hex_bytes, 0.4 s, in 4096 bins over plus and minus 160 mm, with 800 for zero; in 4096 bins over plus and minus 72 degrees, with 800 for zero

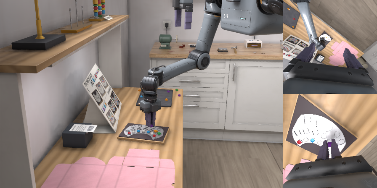R 38 652 1452, 0 100 0, 87 0 50, 14. L 182 169 1434, 0 100 0, 30 0 -95, 94. Base. Camera 709, 0 32 95, 100 1 0

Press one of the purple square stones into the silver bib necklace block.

7F17FA831800800800FFE800800800800800800000800800800
